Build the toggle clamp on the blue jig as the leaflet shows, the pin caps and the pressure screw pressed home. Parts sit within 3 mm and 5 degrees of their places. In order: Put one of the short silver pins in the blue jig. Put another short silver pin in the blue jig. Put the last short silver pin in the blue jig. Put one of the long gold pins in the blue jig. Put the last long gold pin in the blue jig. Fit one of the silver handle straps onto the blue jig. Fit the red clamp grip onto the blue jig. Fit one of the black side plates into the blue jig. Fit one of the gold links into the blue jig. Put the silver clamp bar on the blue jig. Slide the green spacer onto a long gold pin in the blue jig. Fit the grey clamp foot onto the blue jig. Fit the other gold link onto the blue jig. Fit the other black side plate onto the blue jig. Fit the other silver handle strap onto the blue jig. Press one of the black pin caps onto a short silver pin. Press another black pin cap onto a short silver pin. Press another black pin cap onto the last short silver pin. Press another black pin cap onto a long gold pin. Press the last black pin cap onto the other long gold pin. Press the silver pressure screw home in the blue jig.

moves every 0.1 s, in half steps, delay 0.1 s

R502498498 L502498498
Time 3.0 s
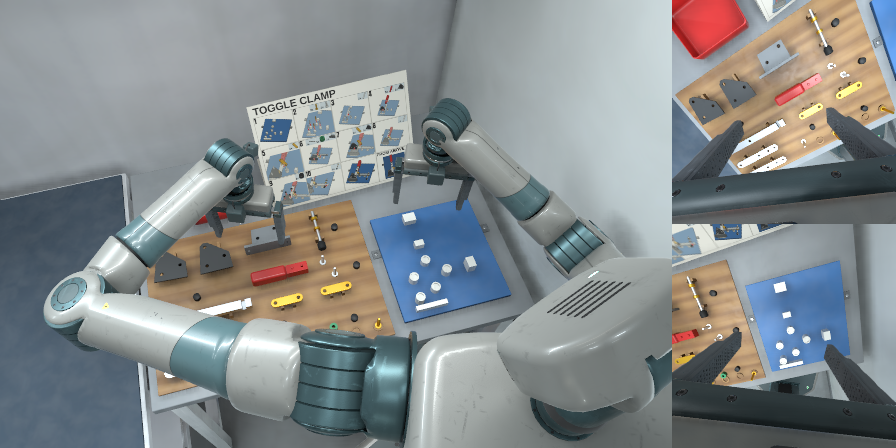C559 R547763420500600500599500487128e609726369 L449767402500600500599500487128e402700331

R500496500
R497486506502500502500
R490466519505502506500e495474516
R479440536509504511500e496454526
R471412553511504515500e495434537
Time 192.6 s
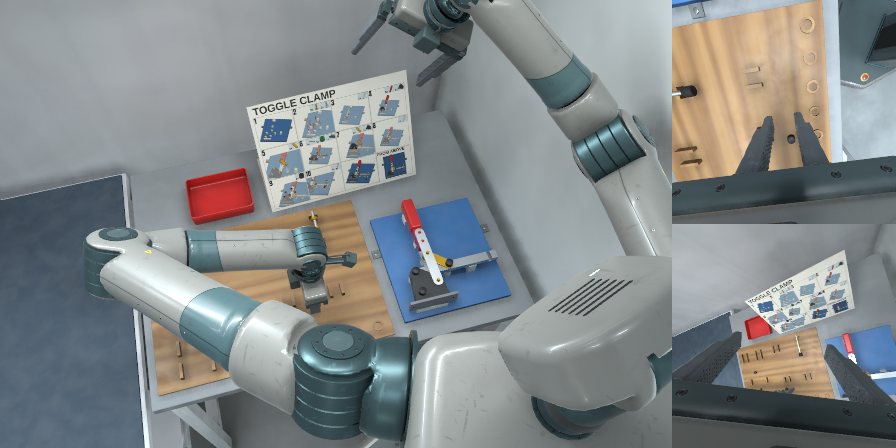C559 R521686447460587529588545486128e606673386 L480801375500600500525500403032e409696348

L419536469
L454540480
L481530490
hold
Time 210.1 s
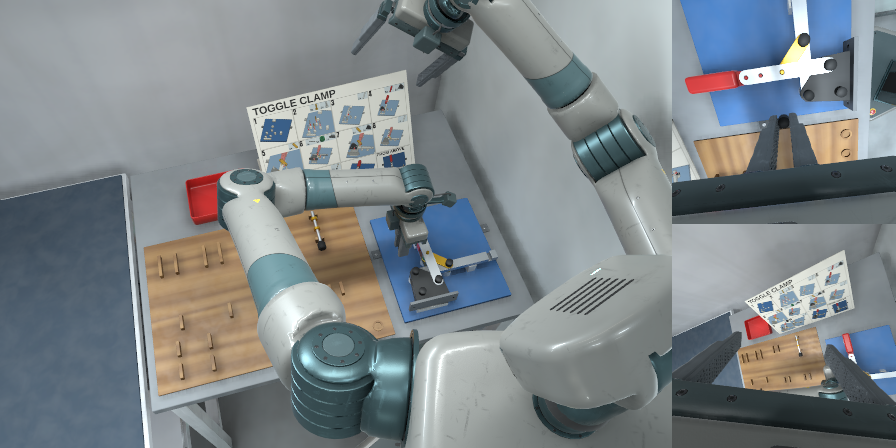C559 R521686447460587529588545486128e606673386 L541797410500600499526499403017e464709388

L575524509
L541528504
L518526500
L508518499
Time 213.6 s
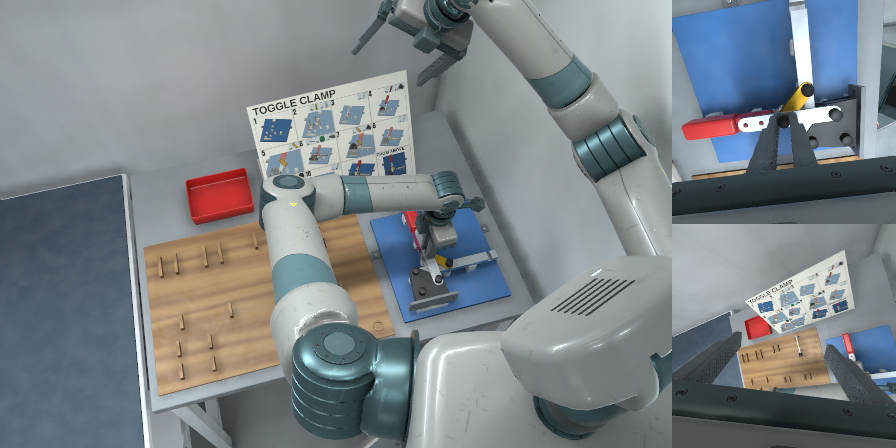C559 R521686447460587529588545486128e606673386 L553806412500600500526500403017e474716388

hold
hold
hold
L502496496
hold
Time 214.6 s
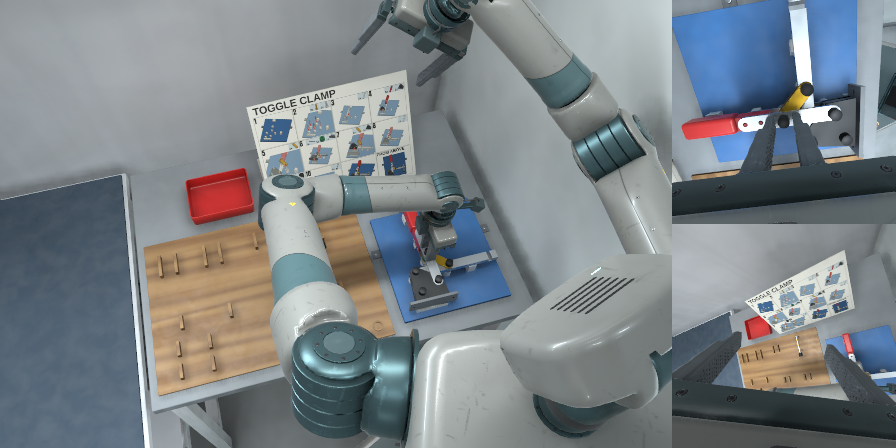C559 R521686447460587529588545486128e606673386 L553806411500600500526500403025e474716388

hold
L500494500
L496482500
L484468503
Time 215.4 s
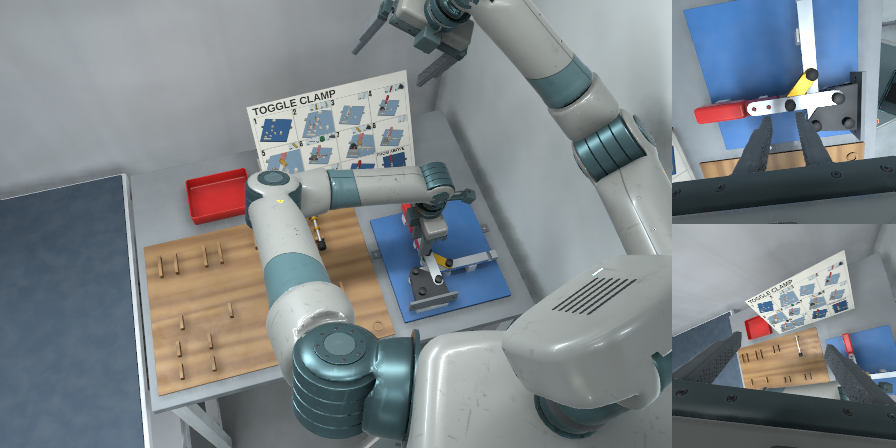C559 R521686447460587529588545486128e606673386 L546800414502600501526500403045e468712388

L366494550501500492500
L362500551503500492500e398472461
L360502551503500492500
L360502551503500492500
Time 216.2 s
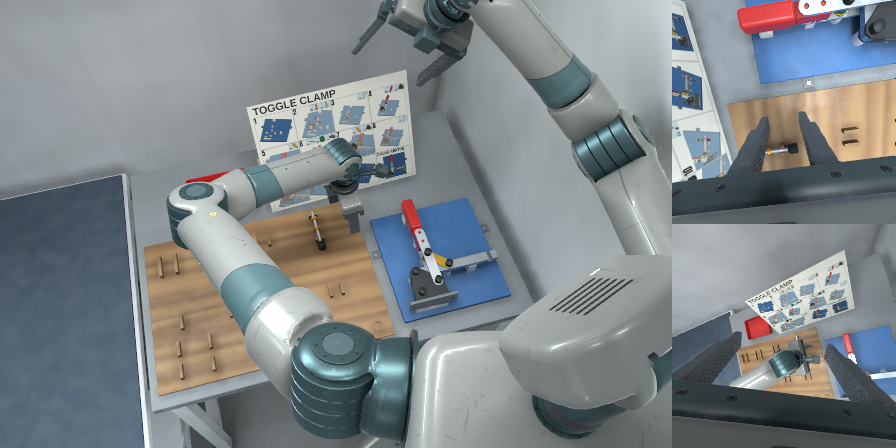C559 R521686447460587529588545486128e606673386 L503800431511599502525500403045e438705376

L379524543503498494500e467498473
L407536533504500496500e484506483
L442540519
L471534509502500500500
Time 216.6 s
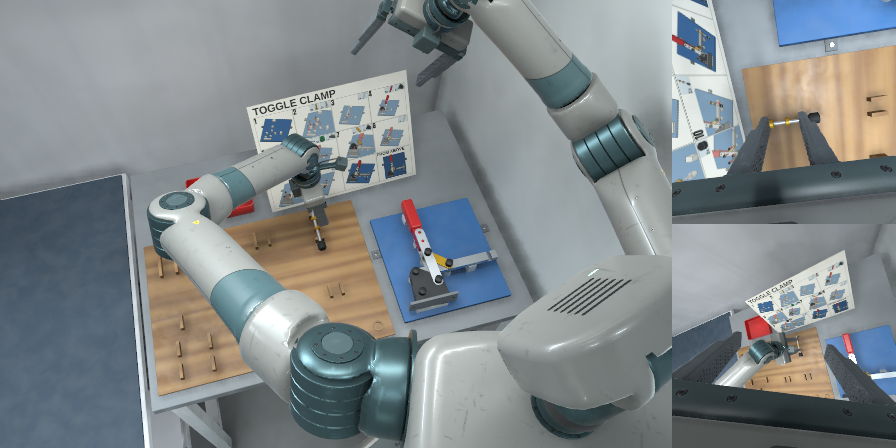C559 R521686447460587529588545486128e606673386 L485804438515599503526500403045e431704371

L490522503
hold
hold
hold
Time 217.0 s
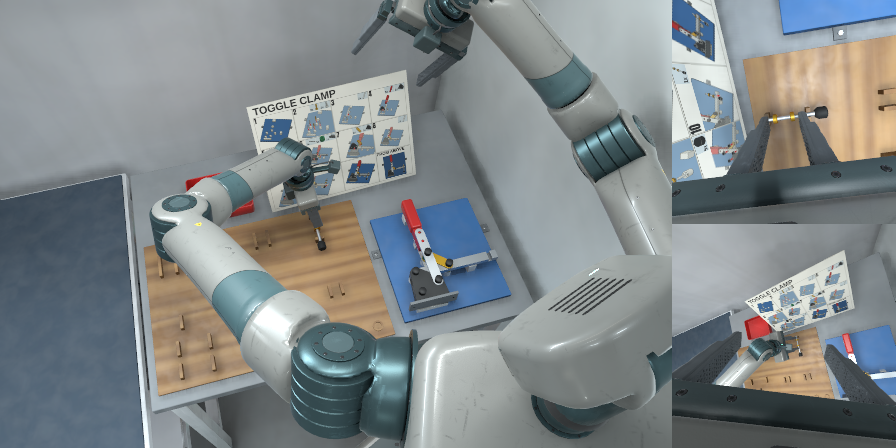C559 R521686447460587529588545486128e607673386 L483808439515599504526500403045e431706370

hold
hold
L504506498
L506516499
L508528499
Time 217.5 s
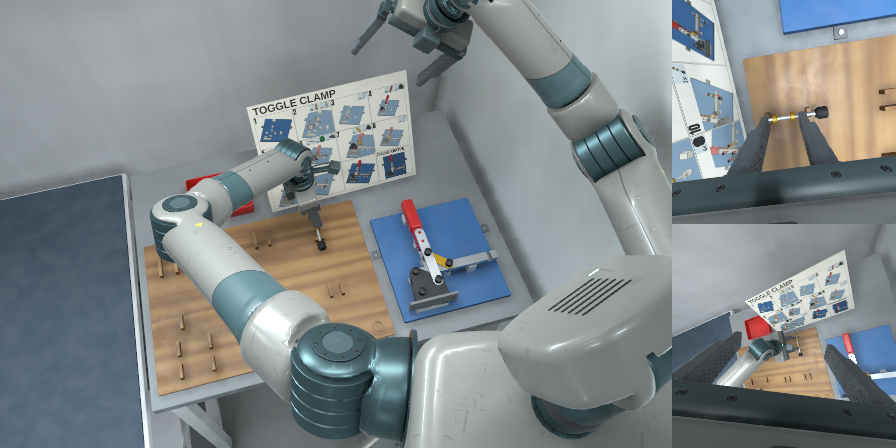C559 R521686447460587529588545486128e606673386 L483809439515599504526500403045e432706370

L510536501
L510536501
L506530499
L506518497
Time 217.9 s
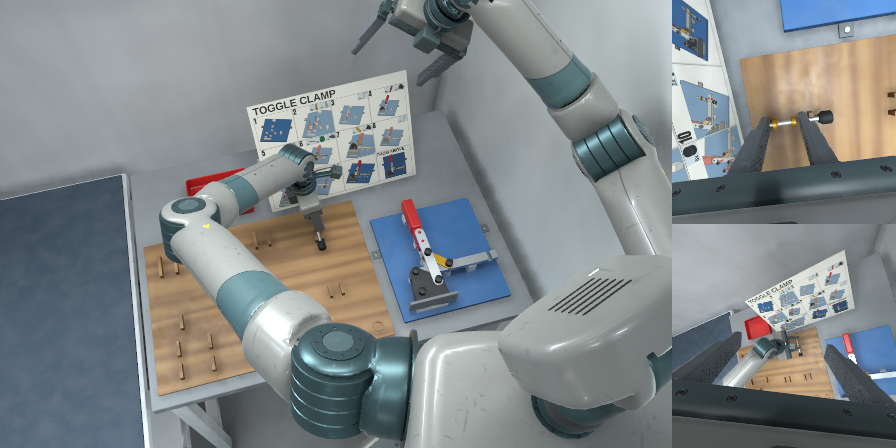C559 R521686447460587529588545486128e606673386 L484815440515599504526500403045e434709371

L504508498
hold
L502498498500502500460
L502498498500502500460
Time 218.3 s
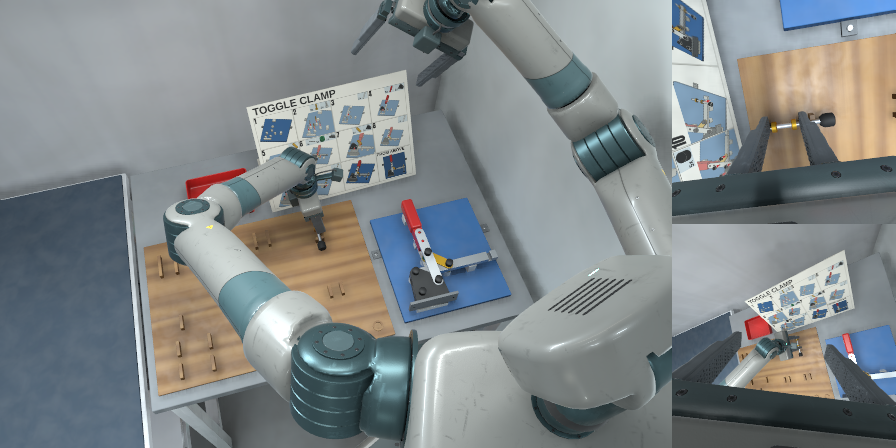C559 R521686447460587529588545486128e606673386 L484817440515599504526500403045e436710371

L502498498500500500461
hold
L502496498
L502486498
L502470498
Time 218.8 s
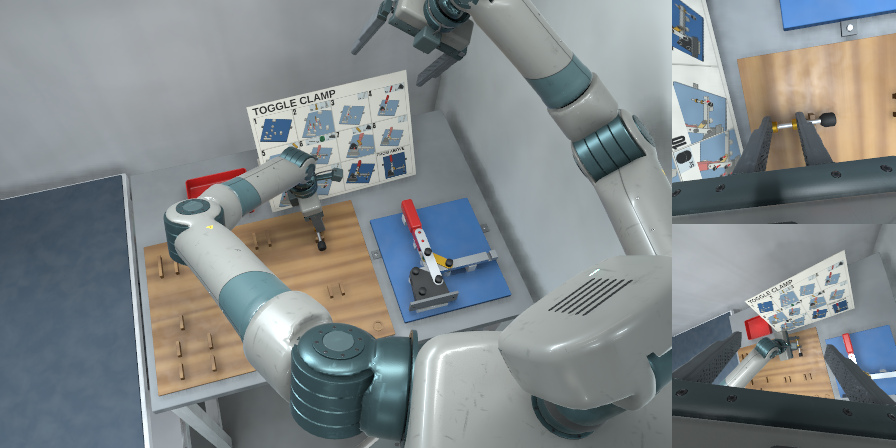C559 R521686447460587529588545486128e606673386 L484817440515599504525500403037e436711371

L504438498
L512412495
L541398486e485454509
L574402479e500460518
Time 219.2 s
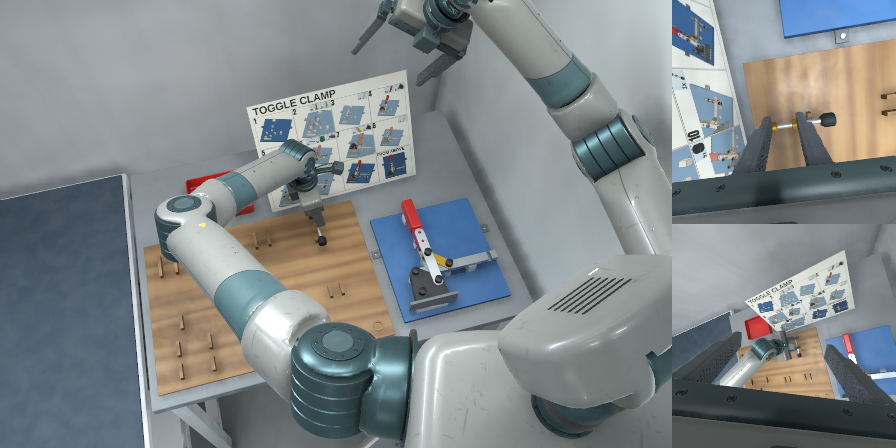C559 R521686447460587529588545486128e606673386 L485808440515599504526500403037e433707371

L610428472e520478526
L631454466e541498534
L645476463e558512541
L649486460e568518542
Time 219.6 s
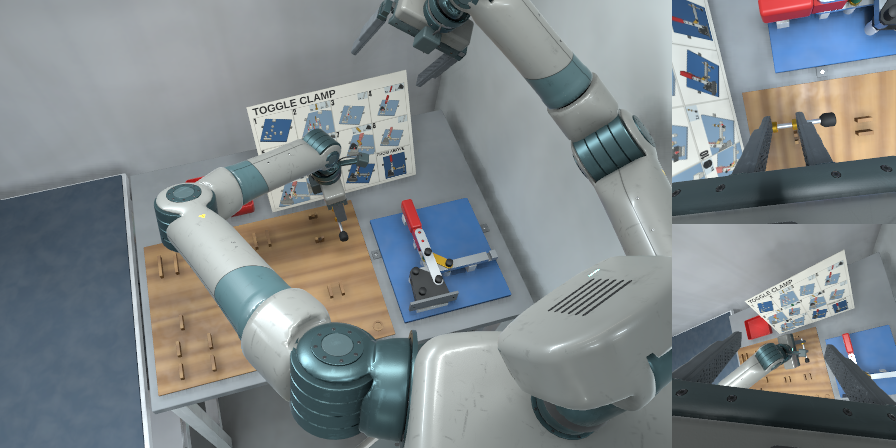C559 R521686447460587529588545486128e607673386 L501797436515599504526500403037e434702374

L651490460e576522543
L651492458e582524543
L651492460e590526542
L651494460e596524541
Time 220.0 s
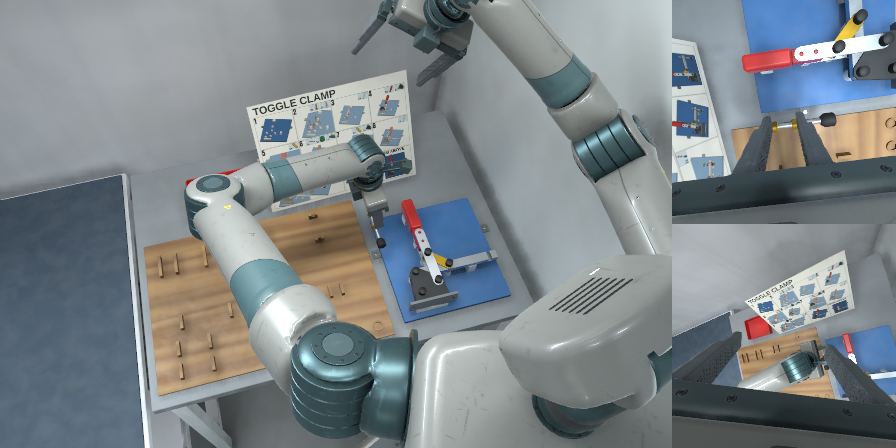C559 R521686447460587529588545486128e606673386 L524796430515599504526500403037e445705380

L653494460e602524539
L651494460e608522538
L651494460
L651492460
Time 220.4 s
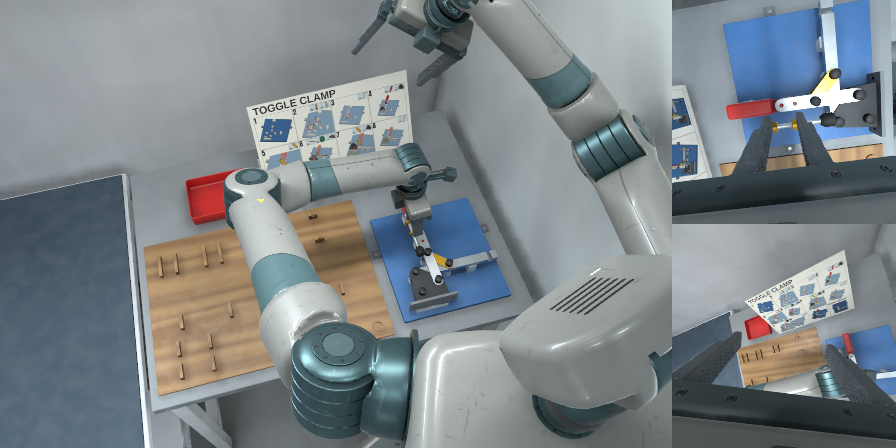C559 R521686447460587529588545486128e606673386 L547795424515599504526500403037e460709386

L651492460
L653492460
L653496460
L647500460e631514510
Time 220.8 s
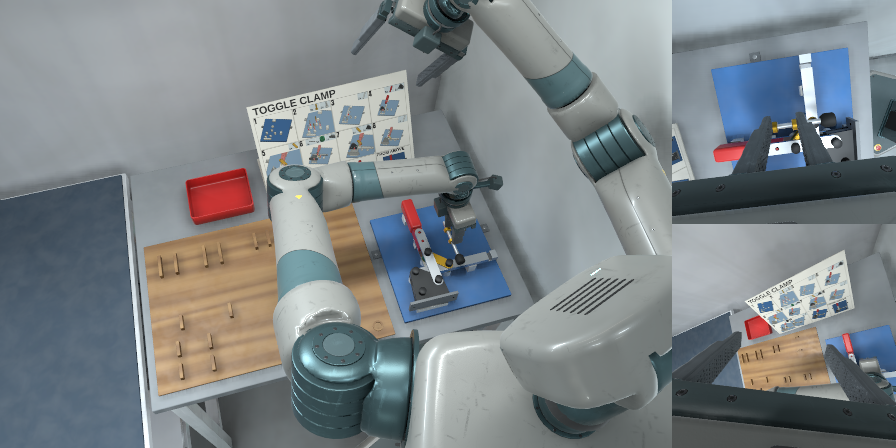C559 R521686447460587529588545486128e606673386 L571795418515599504526500403037e478712391

L631514464502500498500e621516501
L610528470
L572544479
L539552486
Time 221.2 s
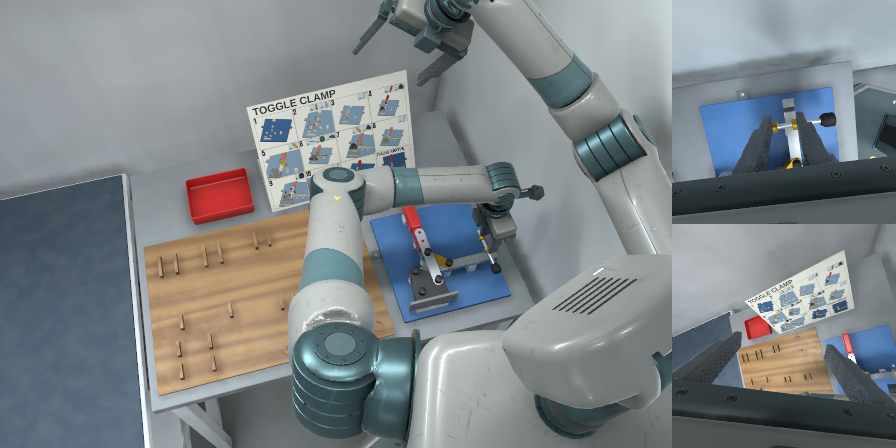C559 R521686447460587529588545486128e606672386 L590798413515599504526500403037e497715391

L515544493
L506530495
L502518498
L500512498
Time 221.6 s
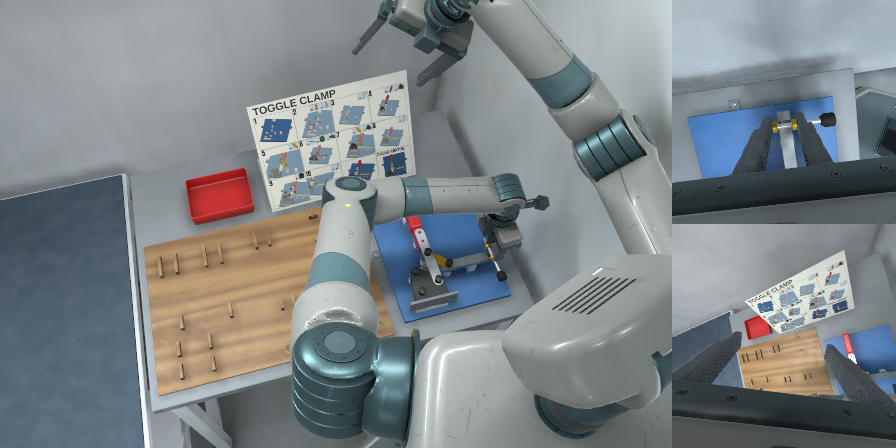C559 R521686447460587529588545486128e606673386 L594804412516599504526500403037e503719389

hold
hold
hold
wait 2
L500502500500502502500
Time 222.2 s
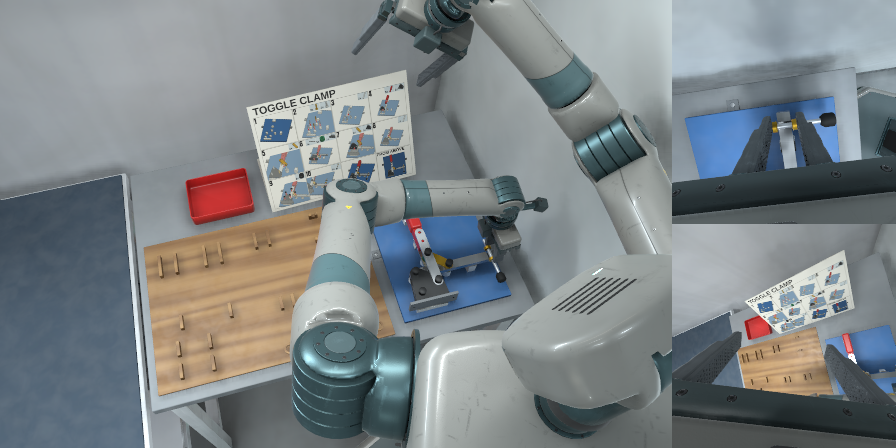C559 R521686447460587529588545486128e606673386 L594806412516599504526500403037e503720388

L500506500
L500510498
L502512498500500500500
L502512498
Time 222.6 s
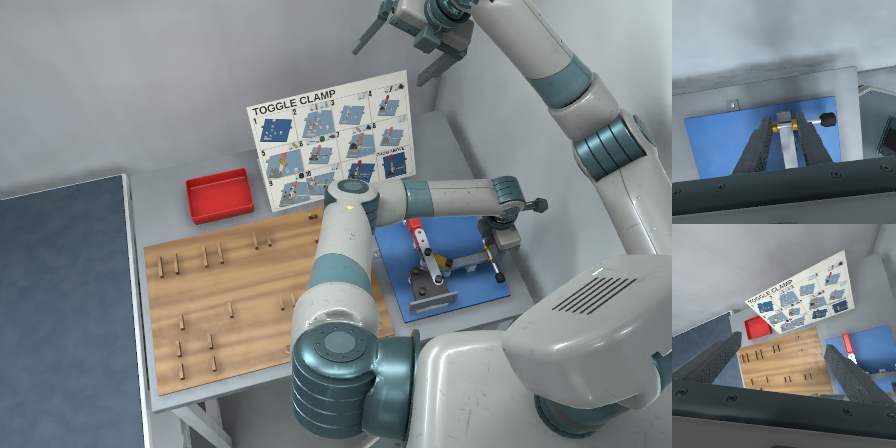C559 R521686447460587529588545486128e606673386 L594807412515599504525500403037e504720388

L502512498
L500512498
L500514496
L500514496
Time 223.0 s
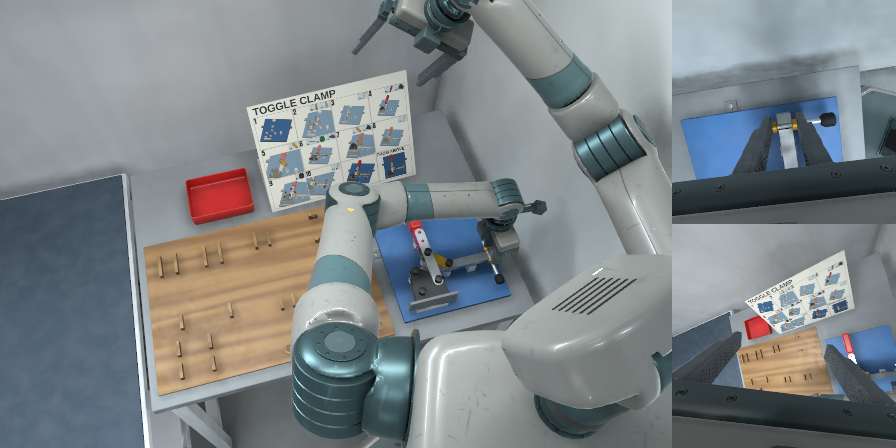C559 R521686447460587529588545486128e606673386 L594809412515599504525500403037e504721387

L500514498
L500518498
L500522498
L500524498
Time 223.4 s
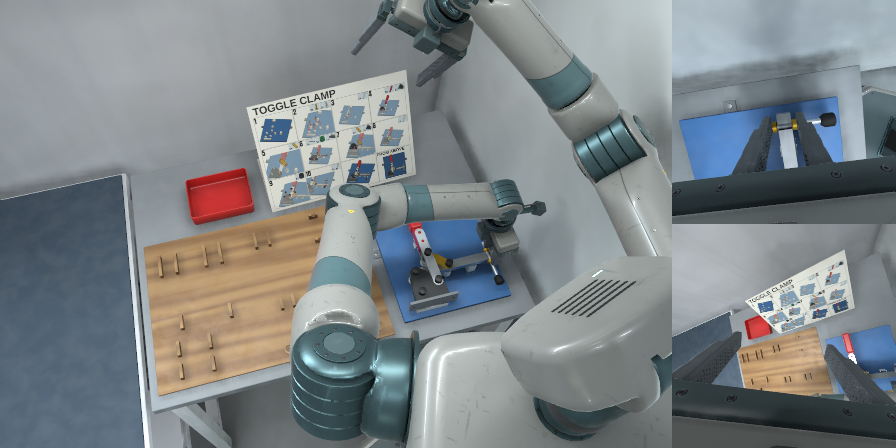C559 R521685447460587529588545486128e606673386 L594810412515599504525500403037e505722387

L500526498
L502500500
L500500498
hold
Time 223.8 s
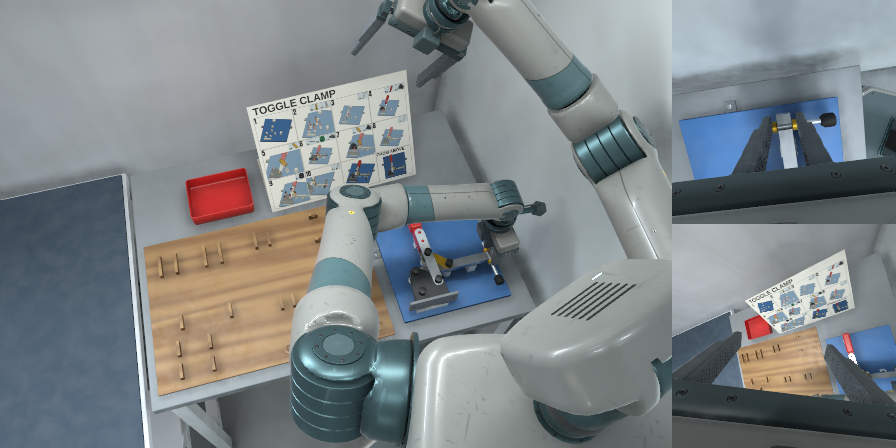C559 R521686447460587529588545486128e606673386 L594810412515599504525500403037e505722387

hold
hold
hold
L500498498
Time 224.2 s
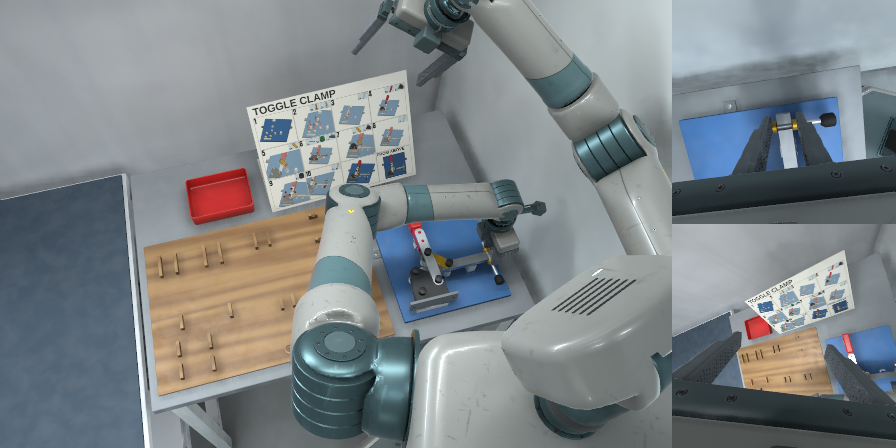C559 R521686447460587529588545486128e606673386 L594810412515599504525500403037e504722387

L500496498
L500494498
hold
hold
L500498498
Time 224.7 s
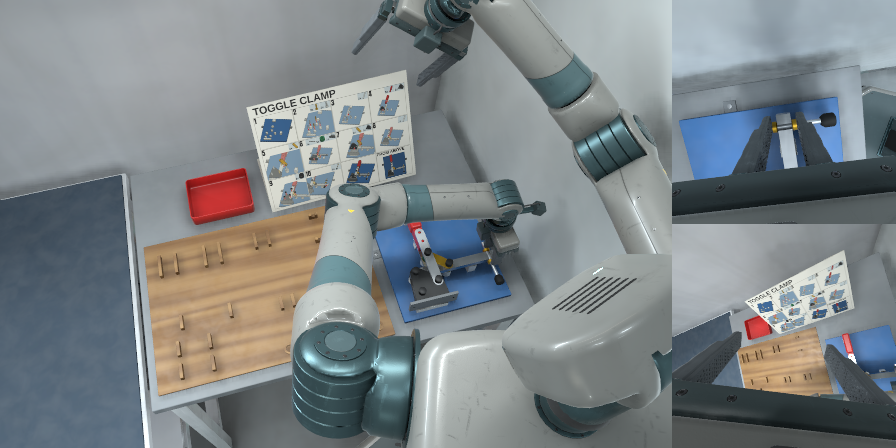C559 R521686447460587529588545486128e606673386 L594810412515599504525500403037e504722387

L500500498500500500510
L500500498500500500506
hold
hold
hold
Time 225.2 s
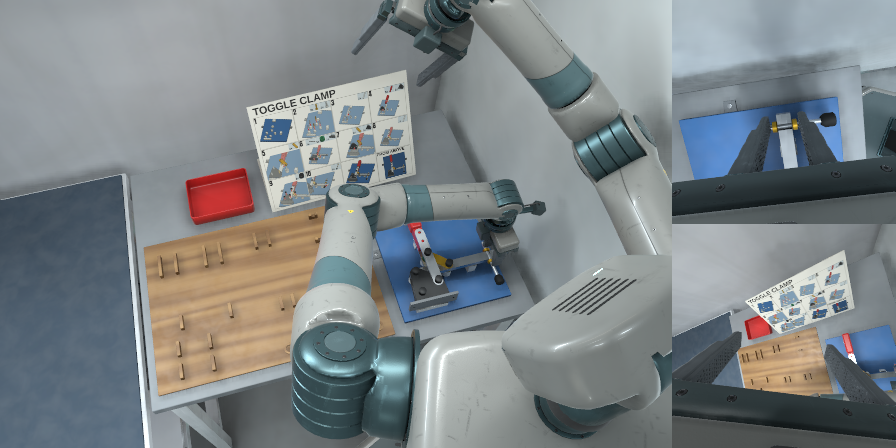C559 R521685447460587529588545486128e606672386 L594810412515599504525500403043e504722387

L498488496
L495472494
L483444491500500502500
L466418483498500504500
L439402473499500508500
